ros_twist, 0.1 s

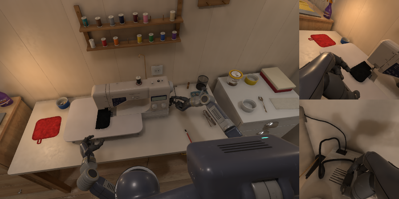R 690 25 887, 41 91 -1, 6 -4 -100, 17, tips 16 26 124, 15 71 124, 6 45 62, -10 44 55, -22 42 51. L 378 462 952, 81 -34 -47, -39 -92 1, 32, tips 16 -14 125, 15 -79 126, 7 -44 74, -10 -41 66, -22 -39 59. Base. Camera -22 157 1749, 64 2 -77, -1 -100 -4

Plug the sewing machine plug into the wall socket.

right_twist: {linear: {x: -0.001, y: 0.011, z: 0.000}, angular: {x: 0.00, y: 0.00, z: 0.00}}
right_gripper: {position: 0.002}
right_thumb: {thumb_x: 0.011, thumb_y: 0.040, thumb_z: -0.020}
right_index: {index_x: 0.008, index_y: -0.049, index_z: -0.019}
right_middle: {middle_x: 0.000, middle_y: 0.000, middle_z: 0.000}
right_ring: {ring_x: 0.000, ring_y: 0.000, ring_z: 0.000}
right_little: {little_x: 0.000, little_y: 0.000, little_z: 0.000}
left_twist: {linear: {x: 0.000, y: -0.004, z: 0.002}, angular: {x: 0.00, y: 0.00, z: 0.00}}
left_gripper: {position: 0.032}
left_thumb: {thumb_x: 0.000, thumb_y: 0.000, thumb_z: 0.000}
left_index: {index_x: 0.000, index_y: 0.000, index_z: 0.000}
left_middle: {middle_x: 0.000, middle_y: 0.000, middle_z: 0.000}
left_ring: {ring_x: 0.000, ring_y: 0.000, ring_z: 0.000}
left_little: {little_x: 0.000, little_y: 0.000, little_z: 0.000}
cmd_vel: {linear: {x: 0.000, y: 0.000}, angular: {z: 0.00}}
